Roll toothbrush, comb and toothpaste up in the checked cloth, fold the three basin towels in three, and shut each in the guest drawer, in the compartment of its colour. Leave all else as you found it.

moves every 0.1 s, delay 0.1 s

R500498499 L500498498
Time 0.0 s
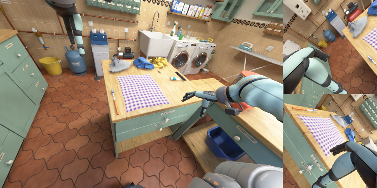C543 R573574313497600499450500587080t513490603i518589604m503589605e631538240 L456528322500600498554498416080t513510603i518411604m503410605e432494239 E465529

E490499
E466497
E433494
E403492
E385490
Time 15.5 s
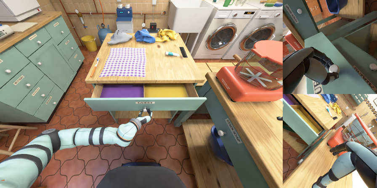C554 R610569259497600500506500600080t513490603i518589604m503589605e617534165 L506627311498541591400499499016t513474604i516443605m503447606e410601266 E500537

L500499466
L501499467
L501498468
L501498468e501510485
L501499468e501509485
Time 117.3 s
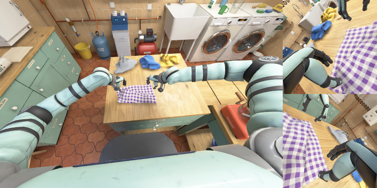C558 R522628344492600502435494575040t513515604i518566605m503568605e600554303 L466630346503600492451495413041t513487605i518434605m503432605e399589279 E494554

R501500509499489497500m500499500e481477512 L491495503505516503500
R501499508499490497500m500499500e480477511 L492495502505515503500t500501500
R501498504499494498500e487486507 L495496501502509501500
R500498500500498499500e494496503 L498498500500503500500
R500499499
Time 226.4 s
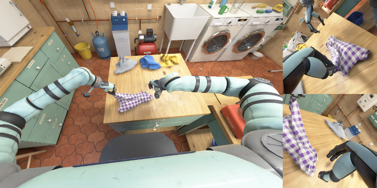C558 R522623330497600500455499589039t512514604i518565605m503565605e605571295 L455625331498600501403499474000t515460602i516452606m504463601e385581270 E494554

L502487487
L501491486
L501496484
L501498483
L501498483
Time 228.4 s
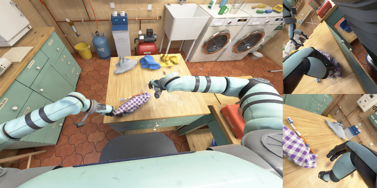C558 R522624330497600500455499589039t512514604i518565605m503565605e605571295 L457629299498600501403499474000t515460602i516452606m504463601e375582250 E494554

hold
hold
hold
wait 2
R506497500500497500500 L505494504
R511495500500495500500 L509489508500499500500
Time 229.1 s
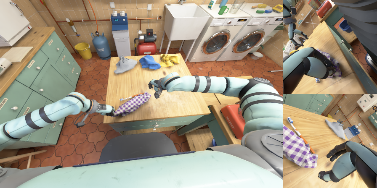C558 R522624330497600500455499589039t512514604i518565605m503565605e605571295 L457629299498600501403499474000t515460602i516452606m504463601e375582250 E494554

R513494500500495500500 L510488509500498500500
R513494500500494500500 L510488509500498500500
R513494500500494500500 L511487509500498500500
R513494500499495500500 L510487510500498500500
R513494499499495500500 L510488509501498500500
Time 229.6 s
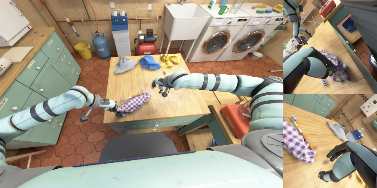C558 R529621331497600499446499584039t512514604i518565605m503565605e611565291 L462624304498600500404498471000t515460602i516452606m504463601e378582258 E494554

R513495499500494500500 L510488507501498500500
R513495499500494500500 L510488506500498500500
R513494500500495500500 L511489507500498500500
R513494501500495500500 L511488508500498500500
R513494501500494500500t500499500i500501500m500501500 L510487509501498499500
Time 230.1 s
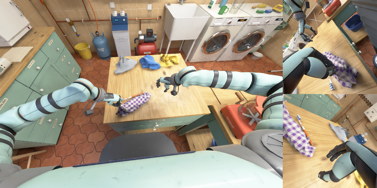C558 R537619331497600499437499578039t512514604i518565605m503565605e616559287 L467618309498600500405498467000t515460602i516452606m504463601e382581266 E494554

R513494500500495500500 L509488509501498498500
R512494499500496500500t500498500i500502500 L509489508501497498500
R511494499500496500500i500501500m500501500 L510489507502497498500
R511494500500496500500i500501500m500501500 L510489508502497497500
R511494500500496500500 L509489508501497497500
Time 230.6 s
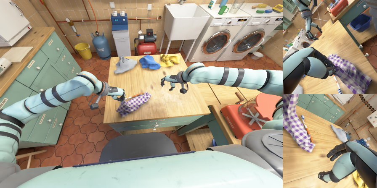C558 R544616332497600498430499572041t512512604i518567605m503566605e620553283 L473612314500600502407501463000t514460602i516452606m504463601e385580272 E494554

R511495499500496500500t501499500i500501500m500501500 L509488508501497497500
R511495498500496500500m500501500 L509489508502497497500
R511495499500495500500t500498500i500502500m500502500 L509489508502498497500
R511495499500495500500 L508489508502498498500
R511495499500496500500t500498500 L509490508501497498500
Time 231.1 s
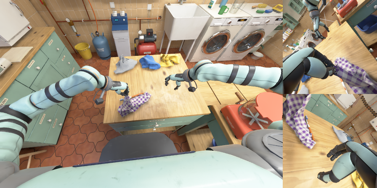C558 R550614332497600498424499565044t513511604i518568605m503568605e623548279 L478606319506600504409507458000t514460602i516452606m504463601e389580277 E494554

R510495499500496499500 L510489508501497497500e510503508
R510495499500496500500i500501500m500501500 L510489509502497497500
R510494498500496500500t500499500 L510490508502497497500
R511493498500496500500t500498500i500502500m500502500 L509490507502497497500
R511493499500496500500 L508488507501497497500
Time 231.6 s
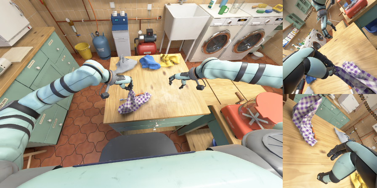C558 R556612332497600498419499559047t513509604i518569605m503569605e625545275 L484601324510599507412512454000t514460602i516452606m504463601e394580281 E494554

R509494499500496500500t500499500 L508487508501497498500
R505496499 L508487508502497498500
L508487507503497497500
L508486506503497497500
L508485506502497497500
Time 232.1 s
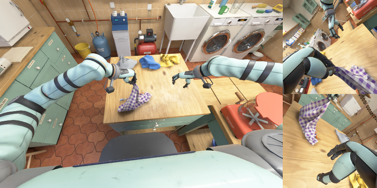C558 R561610332497600498416499555050t512508604i518571605m503571605e626543273 L489595329514598510416518449000t514460602i516452606m504463601e398579285 E494554

L508486505502497497500
L508487504502497497500
L508486505502496497500
L508486505502496497500
L508486505502497497500
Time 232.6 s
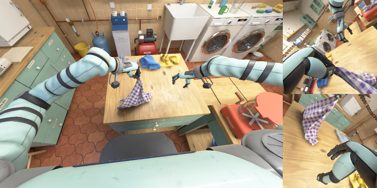C558 R561610332497600498416499555050t512508604i518571605m503571605e626543273 L494587332519597515420524445000t514460602i516452606m504463601e402577289 E494554

L508486505502497497500
L508485504503497497500
L508485504503497497500
L508485504502497497500
L507486504502497498500
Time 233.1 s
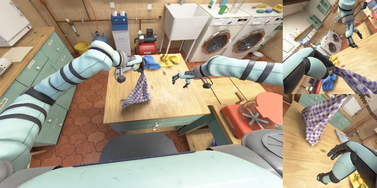C558 R561610332497600498416499555050t512508604i518571605m503571605e626543273 L499580336523595520425530441000t514460602i516452606m504463601e407575293 E494554

L504491501
L501496499501499499500
hold
hold
hold
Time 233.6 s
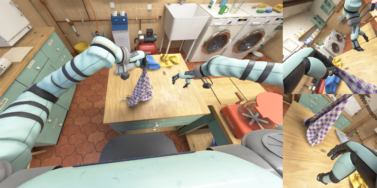C558 R561610332497600498416499555050t512508604i518571605m503571605e626543273 L501576337524594522428533439000t514460602i516452606m504463601e409574294 E494554

L499499499
L498499499
R499498499
L498499499
hold
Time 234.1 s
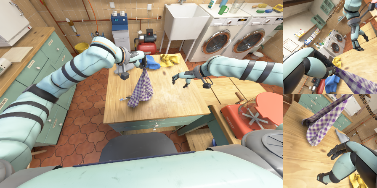C558 R561610332497600498416499555050t512508604i518571605m503571605e626543273 L501576337525594522428533439000t514460602i516452606m504463601e409574294 E494554

hold
hold
hold
hold
hold
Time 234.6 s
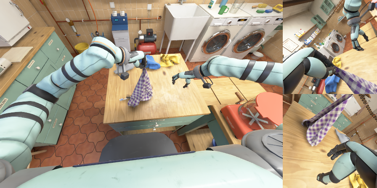C558 R560610332497600498416499555050t512508604i518571605m503571605e626543273 L501577337524594522428533439000t514460602i516452606m504463601e409574294 E494554

hold
hold
L499498498
L499493499501499499500e502502500
L499487500502499497500
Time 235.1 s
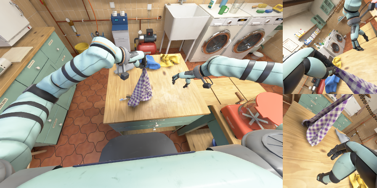C558 R560610332497600498416499555050t512508604i518571605m503571605e626543273 L501577337525594522428533439000t514460602i516452606m504463601e409574294 E494554

L499485500503499496500
L499485500504498496500
L499486499504498497500
L500486500504498497500
L500485500503498496500
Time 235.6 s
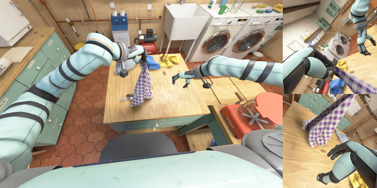C558 R560610332497600498416499555050t512508604i518571605m503571605e626543273 L501570338529591528432541439000t514460602i516452606m504463601e409574294 E494554

L500484499503499496500
L500484499504499496500
L499484500504498496500
L498484500503498496500
L499485500503499496500
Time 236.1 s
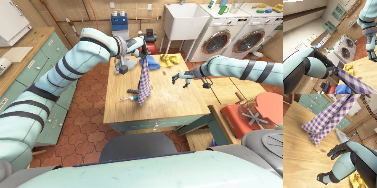C558 R560610332497600498416499555050t512508604i518571605m503571605e626543273 L501562339535587535437549440000t514460602i516452606m504463601e410574295 E494554

L499485501504499497500
L499485501504498497500
L500484500504498496500
R499498498 L500483499504498496500
L498483499504498497500
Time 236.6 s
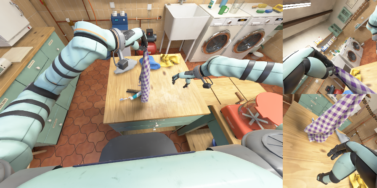C558 R560610332497600498416499555050t512508604i518571605m503571605e626543273 L502553340539582541442557442000t514460602i516452606m504463601e411573296 E494554

L498484500504499497500
L498484500504499496500
L498483499504498496500
L498483499504498497500
L499482500503498497500
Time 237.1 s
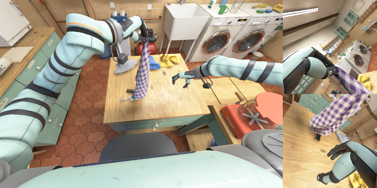C558 R560610332497600498416499555050t512508604i518571605m503571605e626543273 L501545340543576548448565444000t514460602i516452606m504463601e412571297 E494554

L499483500503498497500
L499484500504499497500
L498483500504499496500
L497483500504498496500
L498483500504498497500
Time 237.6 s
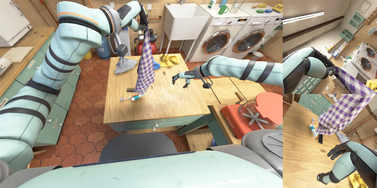C558 R560610332497600498416499555050t512508604i518571605m503571605e626543273 L501536341546570554454571447000t514460602i516452606m504463601e413569298 E494554

L499484499504499497500
L499489499
L499495499501499499500
hold
L499499498
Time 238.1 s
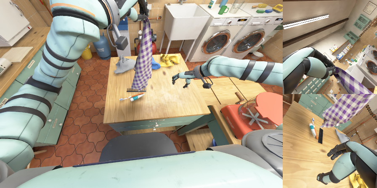C558 R560610332497600498416499555050t512508604i518571605m503571605e626543273 L501530342548566559458576450000t514460602i516452606m504463601e415567299 E494554

hold
hold
hold
L499498498
hold
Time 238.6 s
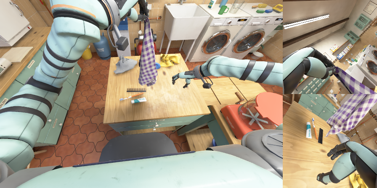C558 R560610332497600498416499555050t512508604i518571605m503571605e626543273 L501530342548565559458576450000t514460602i516452606m504463601e415568299 E494554

hold
hold
hold
hold
hold
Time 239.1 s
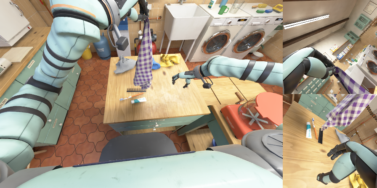C558 R560610332497600498416499555050t512508604i518571605m503571605e626543273 L501530342548565559458576450000t514460602i516452606m504463601e415568299 E494554

hold
hold
hold
hold
hold
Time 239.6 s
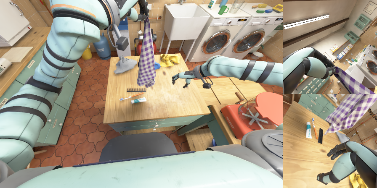C558 R560610332497600498416499555050t512508604i518571605m503571605e626543273 L501530342548565559458576450000t514460602i516452606m504463601e415568299 E494554

hold
hold
hold
hold
hold
